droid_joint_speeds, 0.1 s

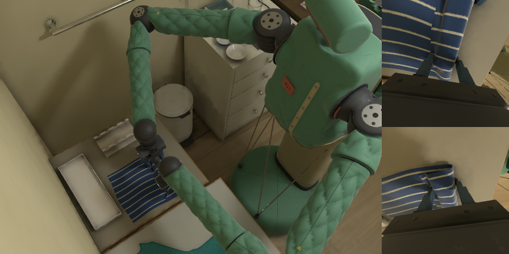R joints 72 55 -92 117 -101 74 -28, 641 -213 817, -5 13 -99, -100 -1 4, 53. L joints 73 25 -92 108 75 -78 -6, 641 -87 818, -5 -14 -99, -100 -1 5, 55. Torso joints 678. Base. Camera 908 455 2224, -29 -44 -85, -84 55 0

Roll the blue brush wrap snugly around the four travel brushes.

[0.00, 0.00, 0.01, -0.01, 0.08, 0.01, -0.03, 0.55, -0.01, -0.01, 0.02, -0.02, 0.08, -0.02, -0.03, 0.51, -0.001, 0.000, 0.000, 0.00]
